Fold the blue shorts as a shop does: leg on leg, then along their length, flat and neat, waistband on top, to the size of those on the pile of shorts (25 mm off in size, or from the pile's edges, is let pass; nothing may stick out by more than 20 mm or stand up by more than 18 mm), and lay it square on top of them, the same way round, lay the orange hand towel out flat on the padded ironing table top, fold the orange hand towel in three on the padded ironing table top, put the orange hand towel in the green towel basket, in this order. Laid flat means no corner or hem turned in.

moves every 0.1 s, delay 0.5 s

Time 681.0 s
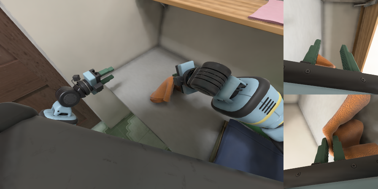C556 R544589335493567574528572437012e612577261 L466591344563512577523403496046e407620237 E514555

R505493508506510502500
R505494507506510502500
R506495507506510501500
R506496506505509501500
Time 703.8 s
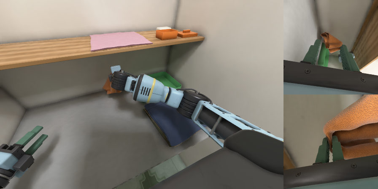C543 R461585387468535588517593469009e551578317 L406596297506512599521403510046e421625176 E478542

hold
hold
hold
hold
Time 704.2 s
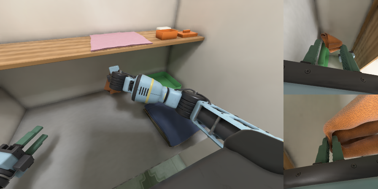C543 R461585386468535588517593469009e551578317 L406596297506512599521403510046e421625176 E478542

hold
hold
hold
hold
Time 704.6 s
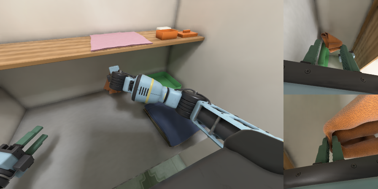C543 R461585386468535588517593469009e551578317 L406596297506512599521403510046e421625176 E478542

hold
hold
hold
hold
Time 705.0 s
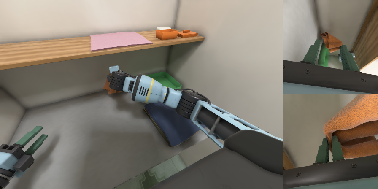C543 R461585386468535588517593469009e551578317 L406596297506512599521403510046e421625176 E478542

hold
hold
hold
hold
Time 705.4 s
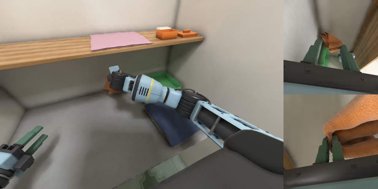C543 R461585386468535588517593469009e551578317 L406596297506512599521403510046e421625176 E478542

hold
hold
hold
hold
